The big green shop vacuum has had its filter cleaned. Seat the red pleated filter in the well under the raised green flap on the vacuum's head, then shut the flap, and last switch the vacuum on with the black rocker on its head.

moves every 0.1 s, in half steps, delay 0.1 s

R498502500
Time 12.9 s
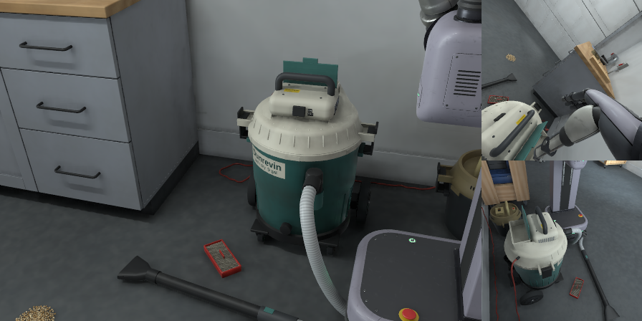C532 R553586611500600500405500531081t513490603i518589604m503589605r489590602e581532533

R496504497
R490512496498498500500
R481528491496492499500
R470550487492488499500
R459572479488484500500
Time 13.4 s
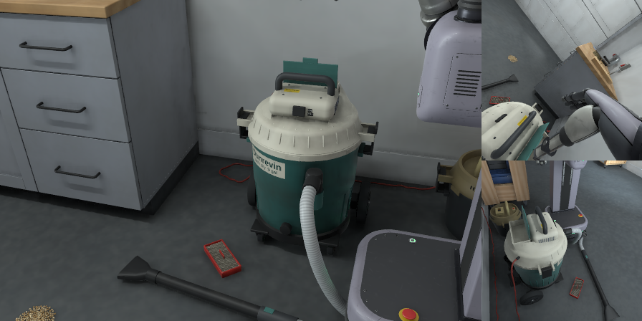C532 R551589610500600498404501529081t513490603i518589604m503589605r489590602e581532533

R452592470482480501500
R448610459479476503500e470524546
R446626448475474504500e463532552
R444642434470472507500e460540558
R447654416466474510500
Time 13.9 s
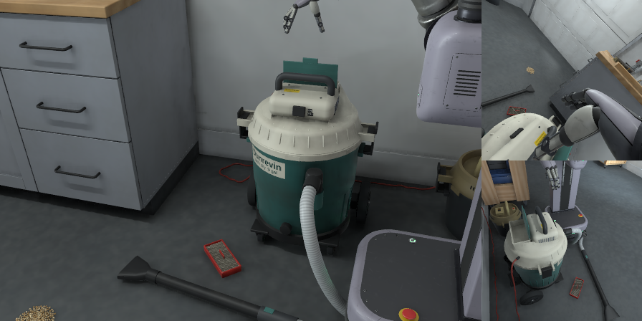C532 R540612601501599483401503511081t513490603i518589604m503589605r489590602e575537541

R454660401463476514500
R463662386463482516500
R471660373460488518500
R481654361458494519500
R490642354458502521500e471594576
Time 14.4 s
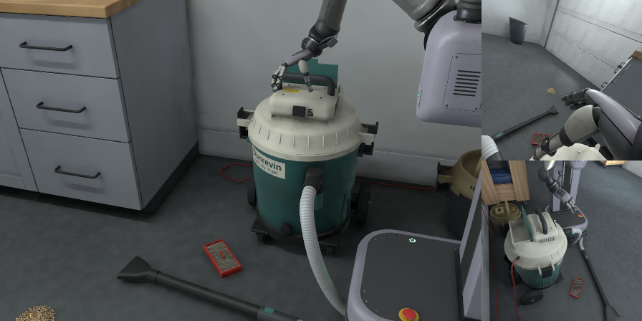C532 R531647576494589455400492496081t513490603i518589604m503590605r489590602e565550555

R497628349460512522500e480602580
R503610350462522518500e489608577
R508594355467530513500e498612573
R511576366472536507500e509618566
R513562378477542502500e521616567
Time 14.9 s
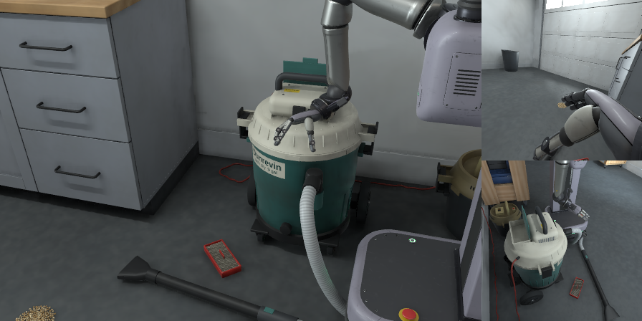C532 R531672542475570433403479514081t513490603i518589604m503590605r489590602e560573571

R514550397483546495500e532618562
R514540415488548486500e545614558
R517534436492548478500e554606554
R518528456495546471500e565598550
R520526475498542465500e575594545
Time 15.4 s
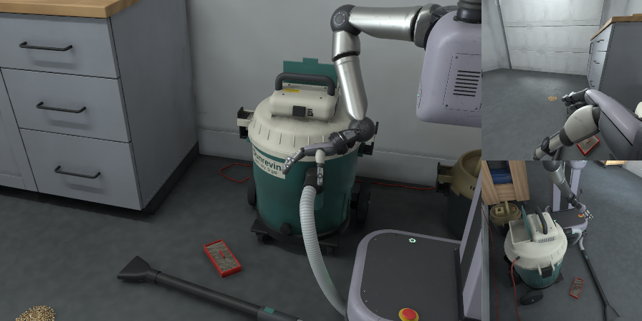C532 R533681522456566438414490550081t513490603i518589604m503590605r489590602e567599584

R522522490501536460500e582582542
R528518503501530458500e589570539
R532516516501524456500e593558536
R536514524501518456500e594546532
R537512533501512458500e594534530
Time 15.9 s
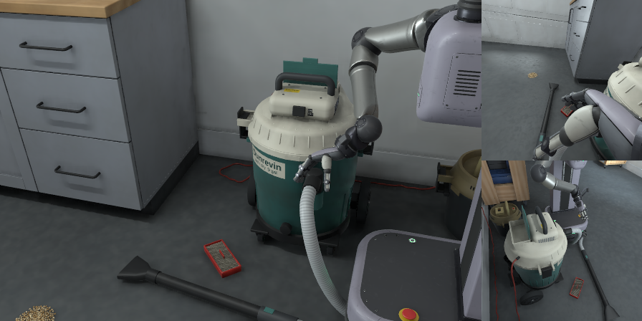C532 R540686522465579450431515571081t513490603i518589604m503590605r489590602e584617592

R540508537499508459500e593524526
R542504540499504461500e589514523
R544500540498500465500e584504520
R544498540497496467500e578496519
R544496538499494471500e572490516
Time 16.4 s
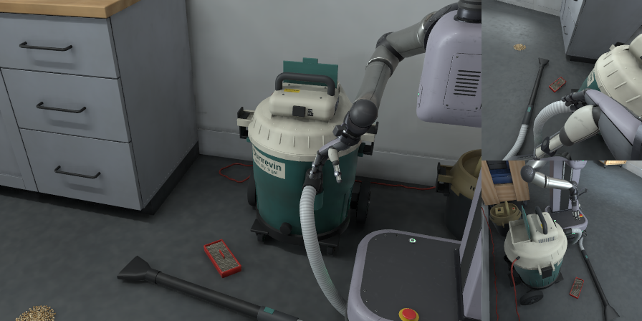C532 R551687531488586450442535574081t513490603i518589604m503590605r489590602e604623597

R541494535498494475500e565486513
R537492531497492479500e559482512
R534492528497492481500e551480511
R530492525499492484500e543480509
R525492520498492486500e535480508
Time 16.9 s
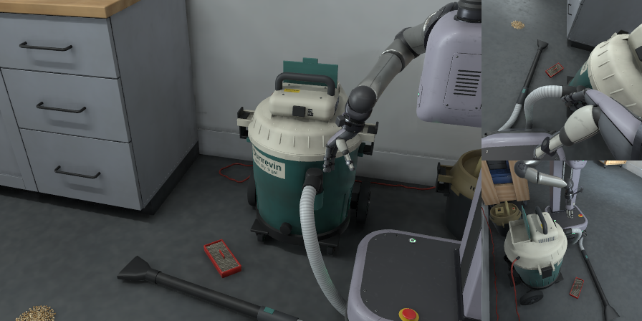C532 R560685539507585449445546570081t513490603i518589604m503590605r489590602e617621600

R520494516498494489500e529482507
R514494511499494492500e523484506
R509496508e517488505
hold
hold
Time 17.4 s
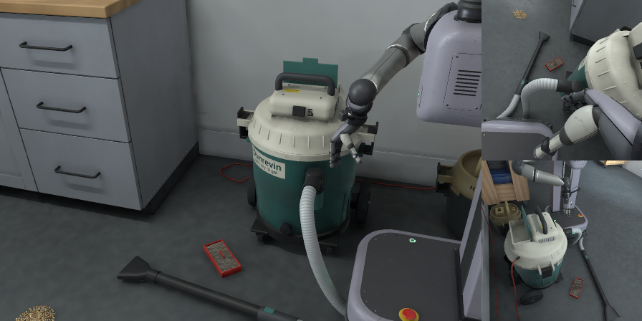C532 R565683542515584449445550567081t513490603i518589604m503590605r489590602e622618601

hold
hold
hold
hold
R496504497
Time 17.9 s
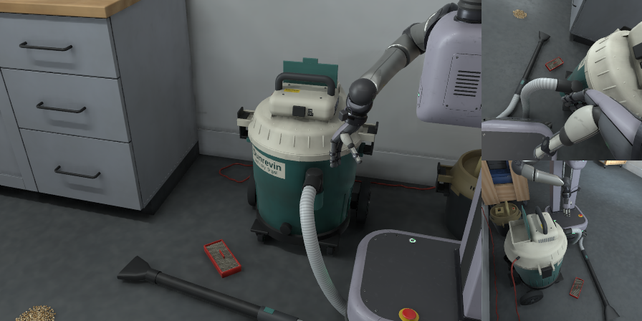C532 R565683542515584449446550567081t513490603i518589604m503590605r489590602e622618601

hold
hold
hold
Rt517509500
Rt519516501
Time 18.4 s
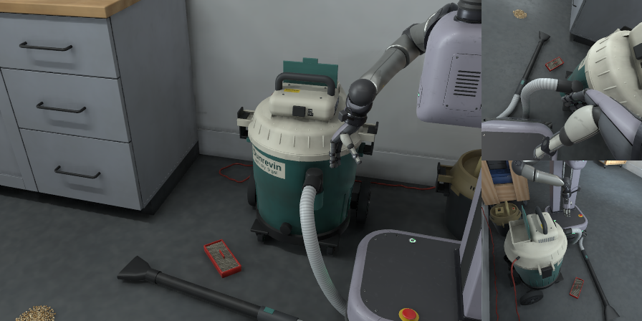C532 R565684542515585449446550567081t513490603i518589604m503590605r489590602e622618601

Rt516528501
Rt508535498
Rt504537493
Rt502537487
Rt500533481
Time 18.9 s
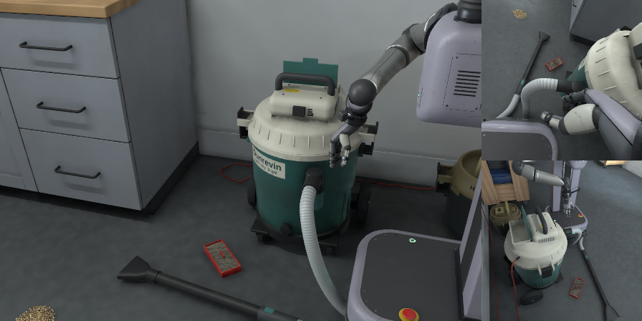C532 R565684542515585449446550567049t533528603i518589604m503590605r489590602e622618601

Rt498528480
Rt498517484
hold
Rt502503495
Rt506501497
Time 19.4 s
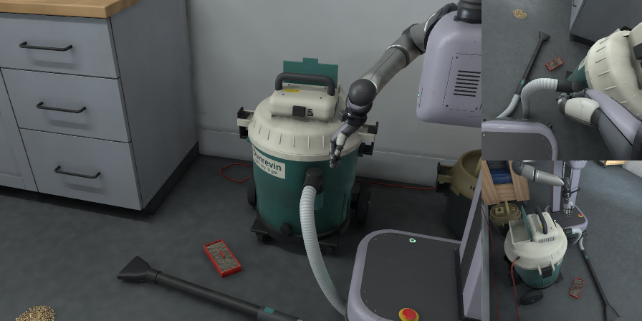C532 R565684542515584449446550567011t533566579i518589604m503590605r489590602e622618601

Rt505501498
hold
R497506493502496498500t503500498
R494510485507492495500t503500498e491524490
R493514470514486492500t503501498e478550476
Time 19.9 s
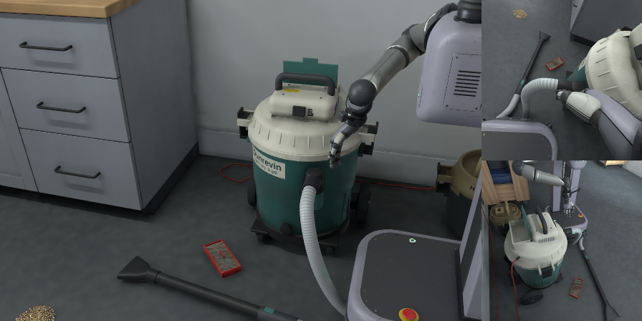C532 R565684541516585449445550567009t539567575i518589604m503590605r489590602e622619601

R492516462518484489500t503501498e472566465
R493514460518484489500t503501498e472568461
R495508471514488492500t503501498e481548470
R497504483t503501498
Rt501500499
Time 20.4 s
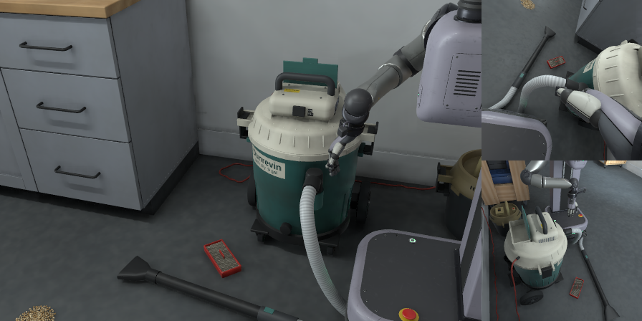C532 R564686535527588462441546566008t544569572i518589604m503590605r489590602e615632594

hold
Rt499499501
hold
hold
Re514504498
